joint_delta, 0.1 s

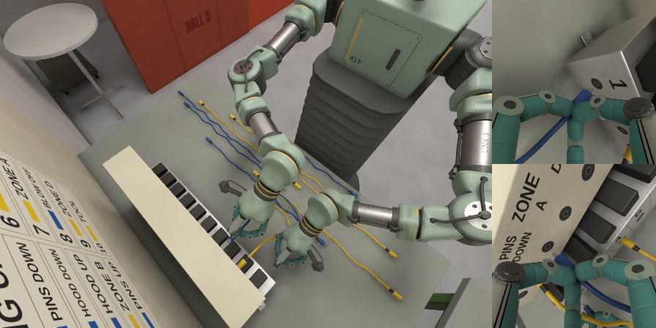R joints 80 2 -83 70 69 -94 -81, 693 47 200, 64 -1 -77, -77 0 -64, 3, tips 0 -7 129, 10 4 133, -10 4 133. L joints 78 33 -106 94 53 -68 -76, 645 169 71, 64 0 -77, 77 0 64, 3, tips 0 7 129, 10 -4 133, -10 -4 133. Torso joints 460. Base. Camera 760 177 839, -31 -36 -88, -71 70 -3

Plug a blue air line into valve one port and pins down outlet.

R498495500482489517486497t500502500i491497493m510496493 L496487501482497506499497t500498500i489504492m511504492 B500500500
